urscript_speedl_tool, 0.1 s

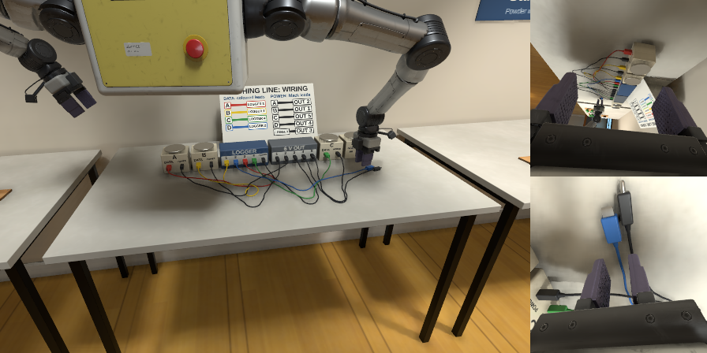R 363 484 1036, 0 100 0, 39 0 -92, 26. L -575 241 940, 47 88 7, -15 0 99, 94. Base. Camera 1270, -1 47 88, 100 2 0

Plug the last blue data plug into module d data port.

speedl(in_tool([0.000, -0.020, 0.050, 0.00, 0.00, 0.00]), a=5) # right
rq_move(185) # right
speedl(in_tool([0.000, 0.000, 0.000, 0.00, 0.00, 0.00]), a=5) # left
rq_move(0) # left
set_base([0.000, 0.000, 0.00])
